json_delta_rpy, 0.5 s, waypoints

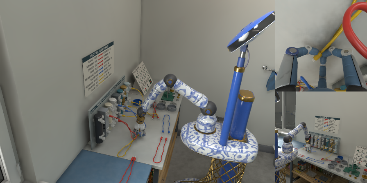R 567 23 25, 12 -13 -98, 97 -21 15, 7, tips 0 -16 132, 8 6 130, -4 9 130. Base. Camera 174 1535 1158, 23 -87 -43, -96 -27 2

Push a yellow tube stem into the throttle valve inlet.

{"arm": {"position": {"x": -0.2, "y": -0.3, "z": 82.7}, "grip": 0.03, "thumb": {"thumb_x": 0.0, "thumb_y": 20.0, "thumb_z": -14.0}, "index": {"index_x": -20.0, "index_y": -14.0, "index_z": -20.0}, "middle": {"middle_x": 16.0, "middle_y": -16.0, "middle_z": -19.0}}}
